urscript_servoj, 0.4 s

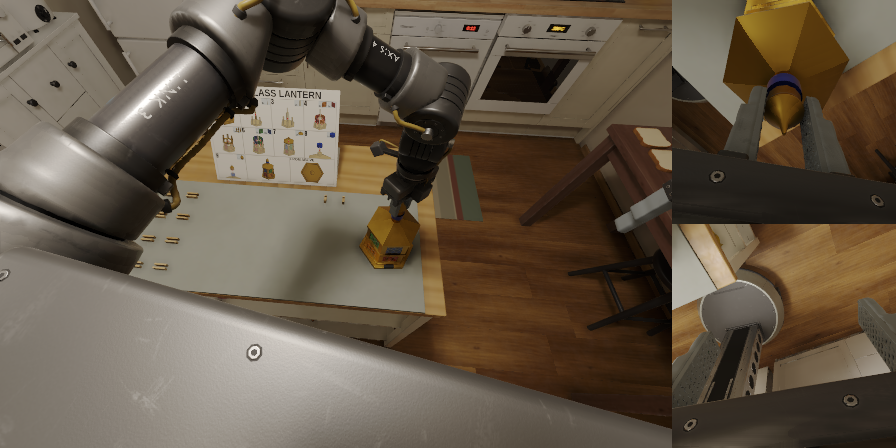R joints -26 135 30 127 -60 28 157, 403 -378 433, 0 0 -100, 0 -100 0, 110. L joints 103 -10 -123 84 -56 16 57, 501 -35 225, 0 0 -100, 78 -62 0, 28. Torso joints 871. Base. Head 15 59. Camera 116 17 751, 49 13 -86, 26 -97 0
servoj([-0.4485, 2.3591, 0.5184, 2.2220, -1.0540, 0.4900, 2.7370]) # right
rq_move(0) # right
servoj([1.8005, -0.1828, -2.1465, 1.4639, -0.9735, 0.2857, 0.9980]) # left
rq_move(190) # left
set_torso([0.871])
set_base([0.000, 0.000, 0.0000])
set_head([0.2603, 1.0332])

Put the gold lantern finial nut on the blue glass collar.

servoj([-0.4499, 2.3592, 0.5184, 2.2219, -1.0533, 0.4886, 2.7373]) # right
servoj([1.8047, -0.1883, -2.1579, 1.4657, -0.9625, 0.2846, 0.1420]) # left
rq_move(255) # left
set_base([0.000, 0.000, 0.0004])
set_head([0.2579, 1.0332])
